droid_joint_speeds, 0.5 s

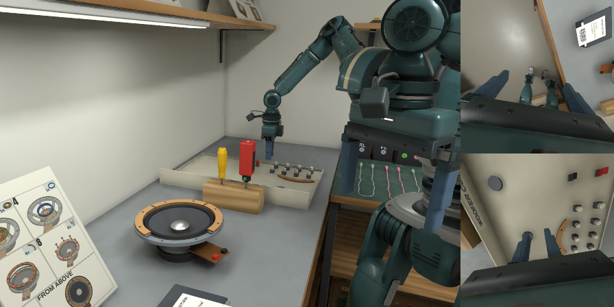R joints 49 134 -106 107 110 -40 10, 26 -616 121, -2 -2 -100, -77 -64 2, 28. L joints 101 32 -84 96 -79 101 -115, 457 120 335, 0 0 -100, 0 -100 0, 110. Torso joints 470. Base. Camera 852 353 524, -53 -79 -30, -83 55 2

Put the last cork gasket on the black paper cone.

[0.22, 0.16, -0.64, -0.06, 0.09, 0.34, -0.30, 0.74, 0.00, 0.00, 0.00, 0.00, 0.00, 0.00, 0.00, 0.00, 0.000, 0.000, 0.000, 0.000]
